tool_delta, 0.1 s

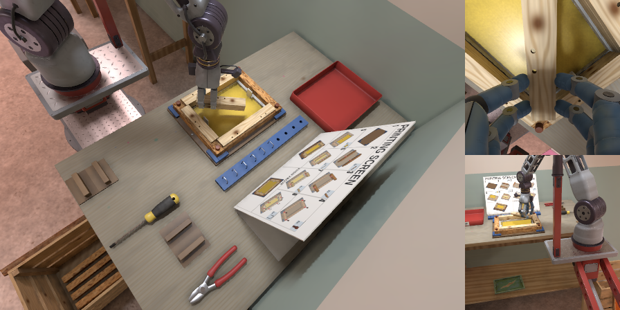R -20 589 476, 0 100 0, -2 0 -100, 27, tips 18 -22 146, 18 21 146, -18 22 146, -18 -21 146. Base. Camera 1505, 9 90 43, 100 -10 0

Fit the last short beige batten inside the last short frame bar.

R521479500500500518485t500509497i500487496m500488496r500513496 B500500500
